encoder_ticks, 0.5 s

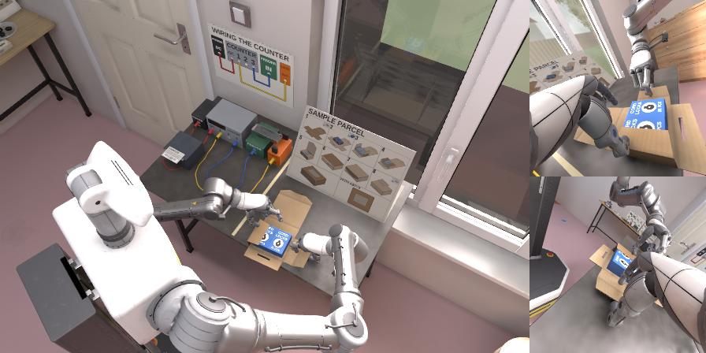R joints 44 34 -62 78 111 -63 -87, 523 -74 10, -11 24 -97, -40 88 26, 24, tips 15 23 122, 17 78 123, 7 47 80, -11 43 71. L joints -3 23 -33 117 25 -42 6, 494 82 66, 17 -37 -91, -79 50 -35, 47, tips 12 -8 130, 16 -94 134, 6 -47 80, -11 -44 71. Torso joints 808. Base. Camera 51 -558 1463, 33 47 -82, 79 -62 -4
2544,2435,1339,2933,3307,1336,1062,24,15,23,122,17,78,123,7,47,80,-11,43,71,2013,2309,1671,3377,2327,1570,2118,47,12,-8,130,16,-94,134,6,-47,80,-11,-44,71,808,0,0,2048

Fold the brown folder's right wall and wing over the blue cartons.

2533,2421,1354,2934,3324,1333,1055,23,15,23,122,17,79,124,7,47,80,-11,43,71,2008,2309,1669,3362,2335,1596,2106,56,10,2,130,17,-93,134,6,-47,80,-11,-44,71,808,0,0,2048
